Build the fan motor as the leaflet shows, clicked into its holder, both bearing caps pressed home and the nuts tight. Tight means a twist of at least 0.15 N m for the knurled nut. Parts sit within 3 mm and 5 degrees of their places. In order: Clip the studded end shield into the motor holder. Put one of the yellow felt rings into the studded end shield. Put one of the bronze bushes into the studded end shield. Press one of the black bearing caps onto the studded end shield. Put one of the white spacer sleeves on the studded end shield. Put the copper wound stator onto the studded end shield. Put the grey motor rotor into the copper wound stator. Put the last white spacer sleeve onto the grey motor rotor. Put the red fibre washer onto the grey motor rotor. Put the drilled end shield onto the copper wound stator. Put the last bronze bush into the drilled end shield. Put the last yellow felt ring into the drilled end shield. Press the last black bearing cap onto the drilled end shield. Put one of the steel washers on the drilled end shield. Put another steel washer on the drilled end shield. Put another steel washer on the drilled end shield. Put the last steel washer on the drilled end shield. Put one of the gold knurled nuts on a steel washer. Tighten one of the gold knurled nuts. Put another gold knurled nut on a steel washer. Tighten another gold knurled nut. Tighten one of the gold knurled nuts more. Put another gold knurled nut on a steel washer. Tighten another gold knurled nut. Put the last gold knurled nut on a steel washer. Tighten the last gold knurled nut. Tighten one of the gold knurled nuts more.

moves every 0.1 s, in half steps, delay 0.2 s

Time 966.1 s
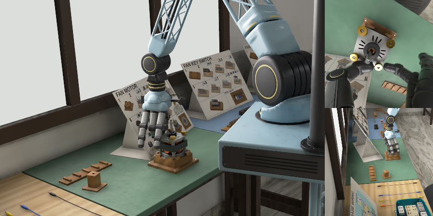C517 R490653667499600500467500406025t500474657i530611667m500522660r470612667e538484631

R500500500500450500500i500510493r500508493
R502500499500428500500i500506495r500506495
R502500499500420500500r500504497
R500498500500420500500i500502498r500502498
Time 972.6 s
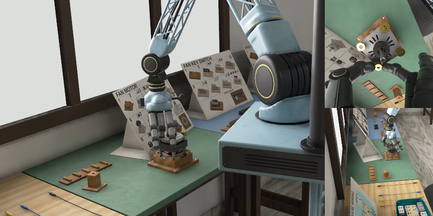C517 R490653667500600500502500400014t500479657i530608670m500517660r470608670e541485634

R500500500500528500500
hold
hold
hold
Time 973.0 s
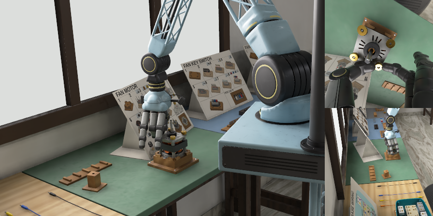C517 R490653667499600500466500406014t500479658i530599675m500517660r470600675e538484632

Rt500504498m500493497
Rt500501499m500497499
Rt500499500m500501500
hold
Rt500499500
Rt500499500m500501500
Rt500497500m500503500
Rt500495500m500504500
Rt500497500i500503498r500503498
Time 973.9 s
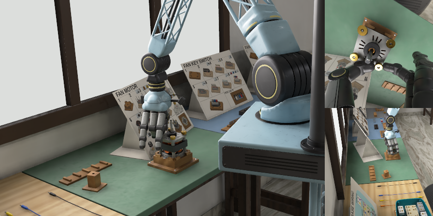C517 R490653667500600500467500406019t500477658i530599675m500520660r470599675e538484632

Rt500499500i500514491r500514491
R500498500500496500500i500519487r500519487
R500498500500468500500i500516489r500516489
R500500500502436499500i500512491r500512491
